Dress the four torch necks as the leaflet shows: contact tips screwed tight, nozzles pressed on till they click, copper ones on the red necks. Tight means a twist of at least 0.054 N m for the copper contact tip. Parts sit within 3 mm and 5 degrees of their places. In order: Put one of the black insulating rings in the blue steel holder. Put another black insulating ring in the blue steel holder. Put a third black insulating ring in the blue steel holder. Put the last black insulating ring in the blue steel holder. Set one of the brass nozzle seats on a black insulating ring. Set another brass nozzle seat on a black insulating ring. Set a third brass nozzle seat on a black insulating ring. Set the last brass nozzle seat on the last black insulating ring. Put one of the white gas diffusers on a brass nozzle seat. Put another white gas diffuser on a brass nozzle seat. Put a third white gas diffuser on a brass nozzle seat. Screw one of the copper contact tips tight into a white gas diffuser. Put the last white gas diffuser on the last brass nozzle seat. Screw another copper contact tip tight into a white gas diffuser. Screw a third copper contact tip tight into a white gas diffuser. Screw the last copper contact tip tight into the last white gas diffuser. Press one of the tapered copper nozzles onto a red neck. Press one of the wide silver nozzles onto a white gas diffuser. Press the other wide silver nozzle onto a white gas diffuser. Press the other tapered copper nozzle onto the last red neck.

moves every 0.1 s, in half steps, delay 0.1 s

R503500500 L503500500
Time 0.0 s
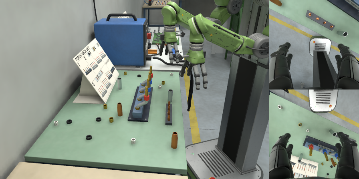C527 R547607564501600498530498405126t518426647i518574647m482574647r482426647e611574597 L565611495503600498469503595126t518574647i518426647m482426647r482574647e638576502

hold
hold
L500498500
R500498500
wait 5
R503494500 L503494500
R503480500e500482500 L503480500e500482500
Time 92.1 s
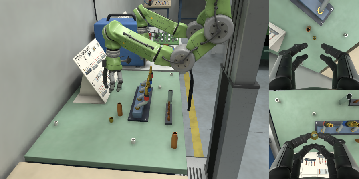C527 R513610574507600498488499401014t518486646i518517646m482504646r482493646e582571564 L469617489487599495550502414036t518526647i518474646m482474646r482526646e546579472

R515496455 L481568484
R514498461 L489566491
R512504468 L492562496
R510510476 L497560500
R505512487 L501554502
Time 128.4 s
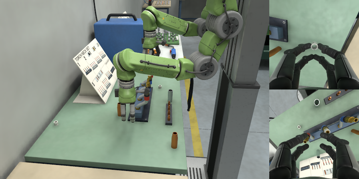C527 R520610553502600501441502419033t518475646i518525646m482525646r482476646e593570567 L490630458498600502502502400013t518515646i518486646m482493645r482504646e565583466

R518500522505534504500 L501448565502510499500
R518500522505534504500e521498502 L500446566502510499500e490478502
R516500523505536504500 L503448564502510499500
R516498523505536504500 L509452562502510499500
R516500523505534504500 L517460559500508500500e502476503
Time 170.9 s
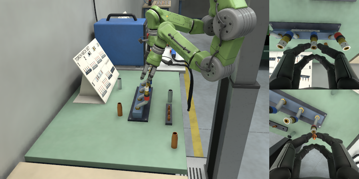C527 R525612565499600501469498595006t519489647i518512647m482506646r482494645e600565565 L513617519462592508487503401016t518515646i518483647m482494646r482508646e576581453

Lt500503500i500498500m500498500r500502500
Lt500506500i500495500m500493500r500507500
Lt500510500i500488499m500483500r500515500
Lt500507500i500491500m500484500r500514500
Lt500503500i500495500
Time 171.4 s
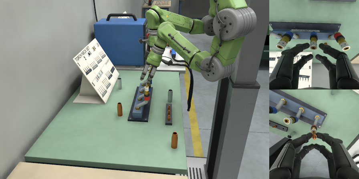C527 R525612565499600501469498595006t519489647i518512647m482506646r482494645e600565564 L513617519462592508487503401032t518524647i518476646m482484646r482517646e576581453

Li500501500m500494500r500505500
hold
Li500502500
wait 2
Ri501485494
hold
L500502500
Ri501485494
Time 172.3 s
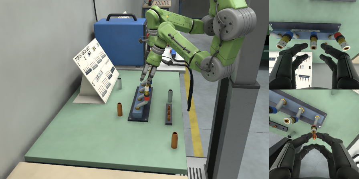C527 R525612565499600501469498595006t519489647i518512647m482506646r482494645e600565565 L513617519462592508487503401035t518525647i518475646m482475646r482525646e576581453

Ri501485494
Ri501485494
Ri501485494
Ri501485494 L500498500
Ri501485494 L502488499
Ri501485494 L503478500
Ri501485494 L503472500
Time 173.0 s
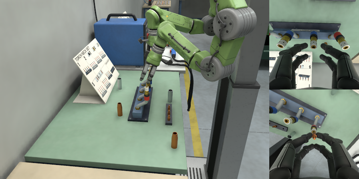C527 R525612565499600501469498595006t519489647i518512647m482506646r482494645e600565565 L513615519461592508487503401034t518525647i518475646m482475646r482525646e576580454

Ri501485494 L500468500
Ri501485494 L494466495
Ri501485494 L484470487499500498500
Ri501485494 L468482476500500497500
Ri501485494 L456496468500500497500
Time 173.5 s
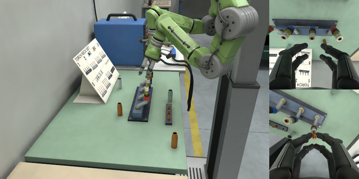C527 R525612565499600501469498595006t519489647i518512647m482506646r482494645e600565565 L509607516463592508487504401034t518525647i518475646m482475646r482525646e575579456

Ri501485494 L447500462499500496500
Ri501485494 L443500457498500494500
Ri501485494 L441498451498500494500
Ri501485494 L440498445497500495500
Ri501485494 L442500433498498494500
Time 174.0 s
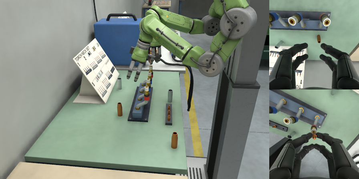C527 R525612565499600501469498595006t519489647i518512647m482506646r482494645e600565564 L494607504468594508487504401034t518525647i518475646m482475646r482525646e573579463

Ri501485494 L446502426497498492500
Ri501485494 L452504424497500492500
Ri501485494 L455504424497500492500
Ri501485494 L459504424497500492500
Ri502485494 L464504427497500492500
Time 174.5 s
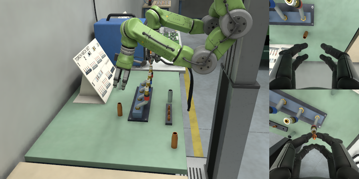C527 R525612565499600501469498595006t519489647i518512647m482506646r482494645e600565564 L481609483476597507487504401034t518525647i518475646m482475646r482525646e564577467

Ri502485494 L469502434497498495500
Ri502485494 L474502438498498497500
Ri502485494 L477502443498500497500
Ri502485494 L479500449498500497500
Ri502485494 L481502455
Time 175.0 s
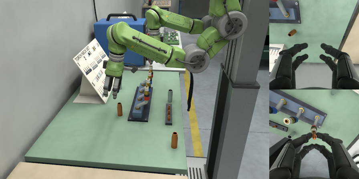C527 R525612565499600501469498595006t519489647i518512647m482506646r482494645e600565564 L473610466481598506488504401034t518525647i518475646m482475646r482525646e556576466

Ri502485494 L481502459
Ri502485494 L485502464
Ri502485494 L488500469499500498500
Ri502485494 L492498474
Ri502485494 L492498479
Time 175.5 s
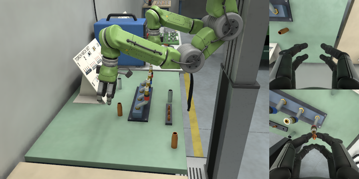C527 R525612565499600501469498595006t519489647i518512647m482506646r482494645e600565564 L469610457482598506488504401034t518525647i518475646m482475646r482525646e551575464

Ri502485494 L493498483
Ri502485494 L496500488
Ri502485494
Ri502485494
Ri502485494
Ri502485494
Ri502485494
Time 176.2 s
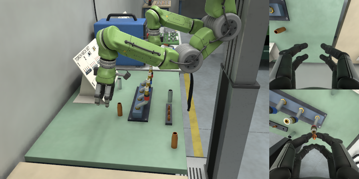C527 R525612565499600501469498595006t519489647i518512647m482506646r482494645e600565565 L468610454482598506488503401034t518525647i518475646m482475646r482525646e549575464

Ri502485494
Ri502485494
R503502500i502485494
R504504499i502485494
R503502498i502485494
R503502498i502484494
R503504498i502484494
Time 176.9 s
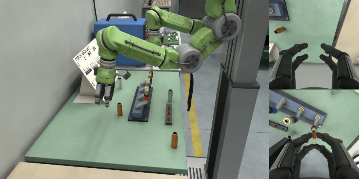C527 R525612565499600501469498595006t519489647i518512647m482506646r482494645e601566565 L468610454482598506488503401034t518525647i518475646m482475646r482525646e549575464

Ri502485494
R500502500i502485493
Ri502485493
Ri502485493
R503500500i502485494
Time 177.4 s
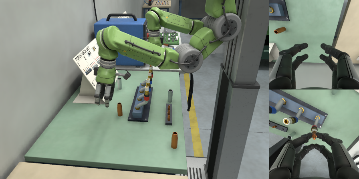C527 R525613565499600501469498595006t519489647i518512647m482506646r482494645e601566565 L468610454482598506488503401034t518525647i518475646m482475646r482525646e549575464

Ri502485494
Ri502485494
Ri502485494
Ri502485493
Ri502485493
Ri502485493
R503500500i502485494
Ri502485494
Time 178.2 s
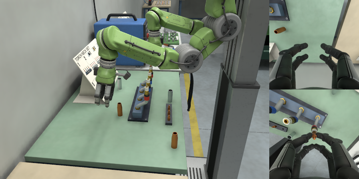C527 R525613565499600501469498595006t519489647i518512647m482506646r482494645e601566565 L468610454482598506488503401034t518525647i518475646m482475646r482525646e549575464

R503500500i502485494
R503502500i502485494
Ri502485494
R501502502i502485493
R503502500i502485493
R502502499i502485493
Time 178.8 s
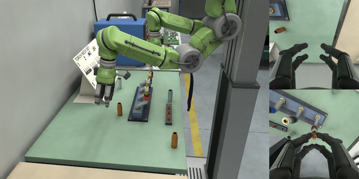C527 R525614565499600501469498595006t519489647i518512647m482506646r482494645e601566565 L468610454482598506488503401034t518525647i518475646m482475646r482525646e549575464

R502502499i502485494
R504502499i502485494
R504502499i502485494
Ri502484494
R503502500i502484494
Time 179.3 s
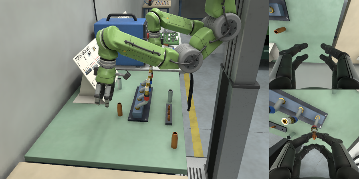C527 R525615565499600501469498595006t519489647i518512647m482506646r482494645e601567565 L468610454482598506488503401034t518525647i518475646m482475646r482525646e549575464

Ri502484494
Ri502485493
Ri502484493
Ri502484493
Ri502485494
Ri502485494
R504504499i502485494
Ri502485494
R503504500i502485494
R503506500t499510496i502485494
Ri502485494
Ri502485494
Rt500510496i502485494
Ri502485494
Ri502485494
Ri502485494
Ri502485494
R503506500499502498500t500514493i502478490m500483491r500517491
R503506500499508498500t500517492i502474487m500479488r500521489
R504506499502516499500t500518492i502474487
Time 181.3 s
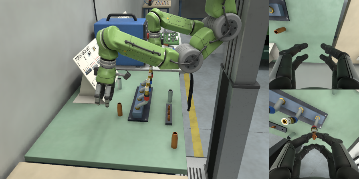C527 R525615565498600501470499596006t518490647i518512646m482505645r482494645e601567564 L468610454482598506488503401034t518525647i518475646m482475646r482525646e549575464

R503504498502522499500i502474487r500521488
R503504498499528498500i502474487m500479488
R502506496499534498500i502474487
R504506495502536499500t500518491i502474487
R502504496502536499500i502474487
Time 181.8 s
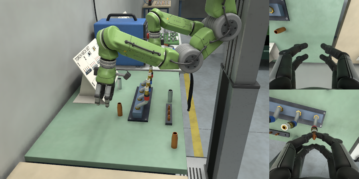C527 R525615564499600502495498600005t518490647i518511646m482505645r482495645e601568565 L468610454482598506488503401034t518525647i518475646m482475646r482525646e549575464

R502504496499538498500i502474487
R502504496499538498500i502474487
R502504496499536498500i502474487
R500504497500536500500i502474487
R500504497500538500500i502474487
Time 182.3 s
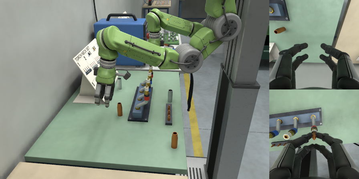C527 R525615562500600502528499596005t518490647i518511646m482505645r482495645e600570566 L468610454482598506488504401034t518525647i518475646m482475646r482525646e549575464

R499504498499538498500i502474487
R499504498500538497500i502474487
R499504498502538499500i502474487
R499504498500536500500i502475487
R499504498500536500500i502475487
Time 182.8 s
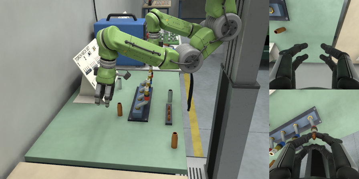C527 R525615561500600502559498580005t518490647i518511646m482505645r482495645e599572566 L468610454482598506488504401034t518525647i518475646m482475646r482525646e549575464

R499504498499538498500i501475487
R499504498499538498500i501475487
R499504498500538500500i501475487
R499502498500538500500i501475487
R497502500499538498500i501475487
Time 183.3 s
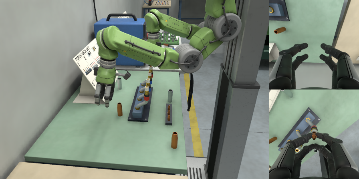C527 R524615559501600502583499556005t518490647i518511646m482505645r482495645e597574566 L468610454482598506488504401034t518525647i518475646m482475646r482525646e549575464

R497502500499536498500i501475487
R497502500500536500500i501475487
R496502498500538500500i501475487
R496502501500538500500i501475487
R496502501500536500500e494500499
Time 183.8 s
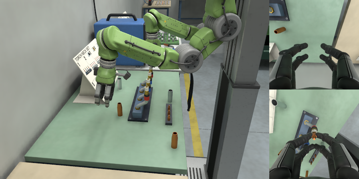C527 R523615559501600501597498524005t518490647i518511646m482505645r482495645e595576566 L468610454482598506488503401034t518525647i518475646m482475646r482525646e549575464

R496502501500536500500
R497502502500538500500
R497502502500536500500e494502499
R497504502499530498500e497496500 Le500500500
R498504501498524501500
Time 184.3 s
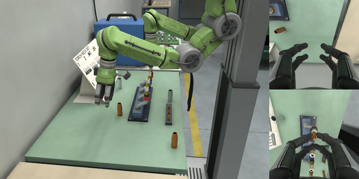C527 R521615558502600501600498491005t518490647i518511646m482505645r482495645e593575566 L468610454482598506488504401034t518525647i518475646m482475646r482525646e550574464

R500504503500520500500
R500504503500512500500
hold
hold
R501502502500506500500
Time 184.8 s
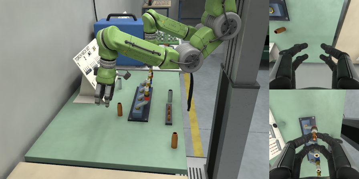C527 R521615558502600501598499479005t518490647i518512646m482505645r482495645e593576566 L468610454482598506488504401034t518525647i518475646m482475646r482525646e550574464

R500502503500512500500
R500502503497520500500
R500502503498526501500
R498502504500532500500
R496502505500536500500
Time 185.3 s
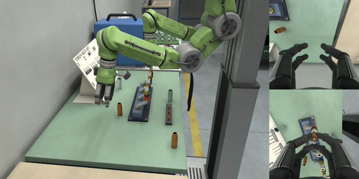C527 R520615558501600500593499463005t518490647i518511646m482505645r482495645e592577565 L468610454482598506488503401034t518525647i518475646m482475646r482525646e550574464

R496504505500538500500
R498502504500538500500
R496504505500538500500
R497504507500538500500
R499504506500538500500
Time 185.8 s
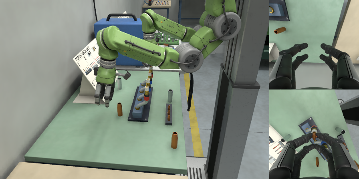C527 R518615559502600500575498433005t518490646i518512646m482505645r482495645e590578565 L468610454482598506488503401034t518525647i518475646m482475646r482525646e550574464

R499504506498538501500
R499504506498538501500
R502504506500538500500
R502502506500538500500
R500502507500538500500
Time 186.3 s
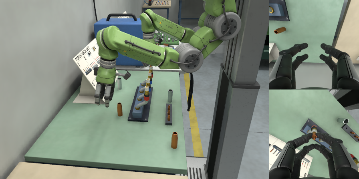C527 R517615560501600499547499412005t518490647i518512646m482505645r482495645e589580565 L468610454482598506488503401034t518525647i518475646m482475646r482525646e550574464

R500502507500538500500
R500502507500538500500
R502504506500538500500
R502504506500538500500
R503502508500538500500
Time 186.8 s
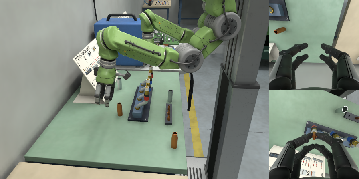C527 R516615561501600499513499401005t518490646i518512646m482505645r482495645e588581565 L468610454482598506488503401034t518525647i518475646m482475646r482525646e550574464

R503502508500538500500
R504502509501538502500
R504502509501538502500
R504502509500538500500
R503502508500538500500
